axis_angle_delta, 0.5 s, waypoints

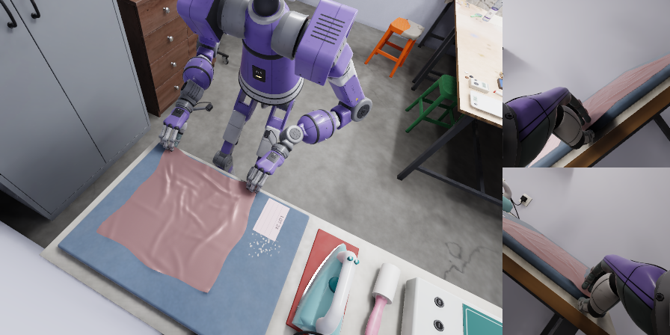R 366 -163 823, 58 8 -81, 80 11 59, 18, tips 16 34 122, 21 67 125, 4 69 125, -12 63 122. L 367 161 823, 59 -9 -80, -79 11 -60, 17, tips 15 -35 123, 20 -65 125, 4 -68 125, -12 -62 122. Camera 809 266 1563, -56 -16 -81, -44 89 13

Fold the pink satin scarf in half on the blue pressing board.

right position: -0.4 0.0 0.2; rotation: -0.23 0.94 -0.26 0.4; gripper: 1.1; thumb: 0.0 0.1 0.1; index: 0.0 -0.5 0.0; middle: 0.0 -0.2 0.0; ring: 0.0 -0.2 0.0
left position: -0.4 0.0 0.3; rotation: 0.32 0.89 0.33 0.2; gripper: 0.0; thumb: 0.1 -0.9 -0.3; index: 0.0 1.0 -0.2; middle: 0.0 0.6 -0.2; ring: 0.0 0.4 0.0
